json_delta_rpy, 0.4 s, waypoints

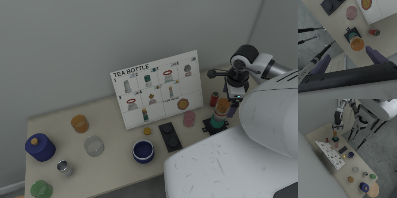R 483 -179 260, 0 0 -100, 90 -44 1, 110. Base. Camera 108 250 951, 59 -18 -79, -36 -93 -6

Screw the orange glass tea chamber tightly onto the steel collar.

{"arm": {"position": {"x": -14.2, "y": 11.0, "z": 5.0}, "rotation": {"roll": 0.1, "pitch": 0.2, "yaw": 0.1}}, "base": {"forward": -0.1, "left": 0.0, "turn_left": 0.0}}
